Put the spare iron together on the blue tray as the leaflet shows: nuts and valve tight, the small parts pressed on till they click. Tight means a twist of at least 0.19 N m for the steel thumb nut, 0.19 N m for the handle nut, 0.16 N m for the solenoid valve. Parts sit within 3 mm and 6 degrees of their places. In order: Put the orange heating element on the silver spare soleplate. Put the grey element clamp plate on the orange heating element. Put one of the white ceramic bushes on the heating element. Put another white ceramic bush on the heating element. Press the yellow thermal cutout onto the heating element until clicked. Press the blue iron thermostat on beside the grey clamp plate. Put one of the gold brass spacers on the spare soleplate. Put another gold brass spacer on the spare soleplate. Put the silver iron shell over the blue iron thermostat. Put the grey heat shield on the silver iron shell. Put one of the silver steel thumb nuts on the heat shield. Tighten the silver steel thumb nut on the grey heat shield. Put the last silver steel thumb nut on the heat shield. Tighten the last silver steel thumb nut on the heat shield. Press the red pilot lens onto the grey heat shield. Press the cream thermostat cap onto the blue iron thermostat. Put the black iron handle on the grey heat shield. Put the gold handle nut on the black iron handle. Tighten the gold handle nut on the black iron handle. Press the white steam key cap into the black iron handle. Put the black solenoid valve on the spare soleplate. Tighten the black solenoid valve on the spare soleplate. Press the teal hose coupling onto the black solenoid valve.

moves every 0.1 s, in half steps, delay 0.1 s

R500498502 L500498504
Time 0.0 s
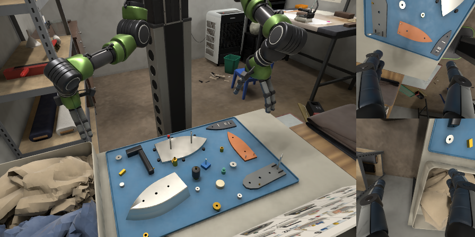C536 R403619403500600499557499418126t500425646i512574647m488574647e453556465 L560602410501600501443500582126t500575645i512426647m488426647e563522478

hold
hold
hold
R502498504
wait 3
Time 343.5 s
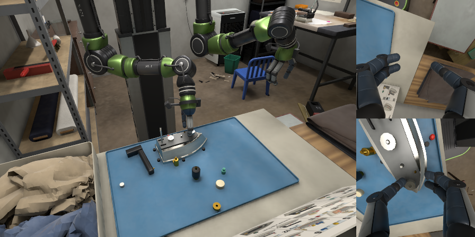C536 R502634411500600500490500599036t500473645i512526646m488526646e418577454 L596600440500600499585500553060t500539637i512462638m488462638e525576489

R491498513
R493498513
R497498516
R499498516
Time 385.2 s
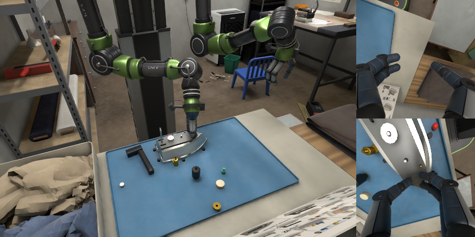C536 R506635407501600500501500600012t500485644i512514646m488514645e425576452 L596600440500600499585500553060t500539637i512462638m488462638e525576489

hold
R498498502500500500500
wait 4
R498498502500500500500
hold
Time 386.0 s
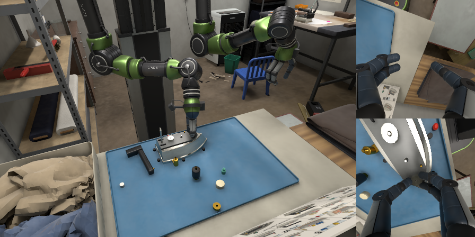C536 R506635407500600500500500600012t500485644i512514646m488514645e424576452 L596600440500600499585500553060t500539637i512462638m488462638e525576489

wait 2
Rt500513494i500491496m500490496
Rt500502499i500498499m500498499
Rt500499500i500501500m500501500
Rt500498500i500502500m500502500
Rt500498500i500503500m500502500
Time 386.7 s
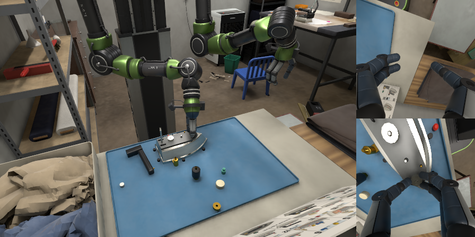C536 R506635407500600500500500600016t500482645i512516646m488515646e424576452 L596600440500600499585500553060t500539637i512462638m488462638e525576489

Rm500502500
R496492502500502500500
R489474507500506500500
R479460514500512498500
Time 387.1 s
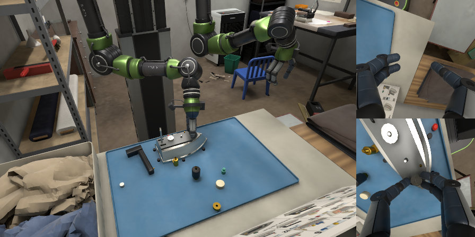C536 R505634407500600500501500600020t500481645i512518646m488517646e424576452 L596600440500600499585500553060t500539637i512462638m488462638e525576489

R464464523502524498500
R451478528502534498500t500499500i500501500m500502500
R445496529502542500500t500498501i500502501m500502501
R443506531502544500500m500502501
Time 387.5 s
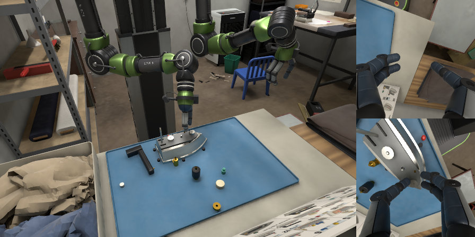C536 R498629412502600501519499598021t500480645i512519646m488519646e419577454 L596600440500600499585500553060t500539637i512462638m488462638e525576489

R443516531502544500500
R445520531502544498500i500501500m500501500
R447526529504544500500
R451530528504544500500
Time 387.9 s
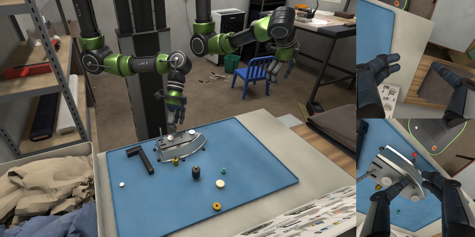C536 R489632417503600502545497589024t500479645i512520647m488520647e413576456 L596600440500600499585500553060t500539637i512462638m488462638e525576489

R456538524504544500500
R462542521502542498500
R470546515502536498500
R481542510502526500500
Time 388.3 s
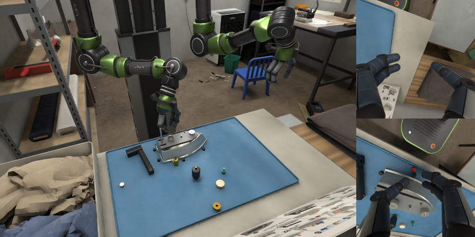C536 R483640420504600503566495575024t500479645i512520647m488520646e410576457 L596600440500600499585500553060t500539637i512462638m488462638e525576489

R489532507500516500500
R496520504
R498510502500502500500
hold
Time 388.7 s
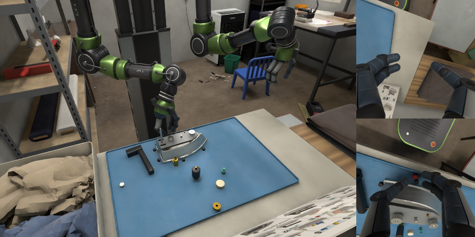C536 R481644421504600502571495570024t500479645i512520647m488520646e410576457 L596600440500600499585500553060t500539637i512462638m488462638e525576489

hold
hold
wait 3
R496502502500492500500t500505500i500495500m500495500
R492504501500486500500
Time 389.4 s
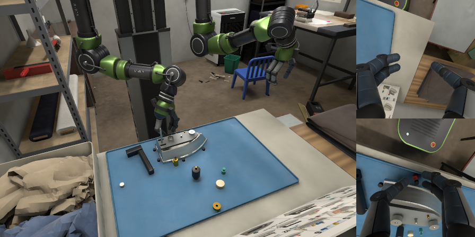C536 R481644421504600503570495571023t500480645i512520647m488520646e410576457 L596600440500600499585500553060t500539637i512462638m488462638e525576489

R490510499500486500500
R494514499t500505498i500496499m500496499
R496516498t500501500i500499500m500499500
R498518500
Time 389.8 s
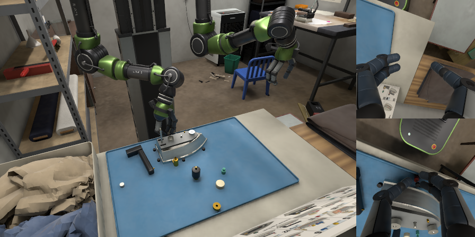C536 R480647421504600503566495575012t500485644i512515646m488515646e409576457 L596600440500600499585500553060t500539637i512462638m488462638e525576489

R498516500
R498514502
hold
hold
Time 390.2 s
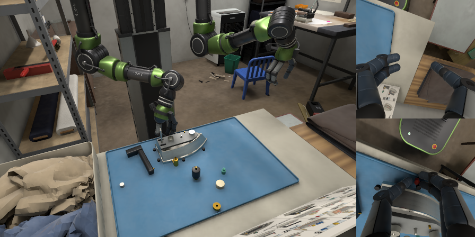C536 R480649420504600503566495575014t500484645i512515647m488515646e409576457 L596600440500600499585500553060t500539637i512462638m488462638e525576489

hold
Rt500504500i500496500m500496500
Rt500505500i500495500m500495500
Ri500495500
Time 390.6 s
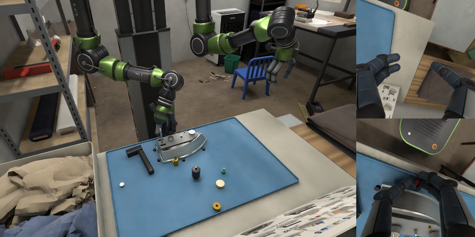C536 R480649421504600503566495575008t500487646i512513647m488512647e409576457 L596600440500600499585500553060t500539637i512462638m488462638e525576489

Rt500505500i500494500m500495500
Rt500500499i500494500m500500499
Ri500493499m500500499
Rt500503499i500497498m500496499
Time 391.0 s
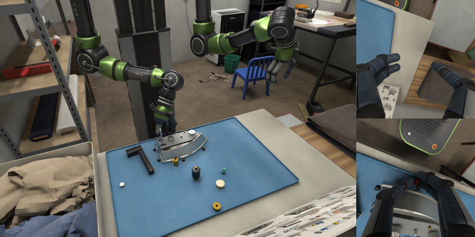C536 R480649421504600503566495575007t500487645i512510648m488512647e409576457 L596600440500600499585500553060t500539637i512462638m488462638e525576489

Rt500508498i500495497m500493498
Rt500512496i500492496m500490497
Ri500491497m500489496
R498498500i500492497m500488495
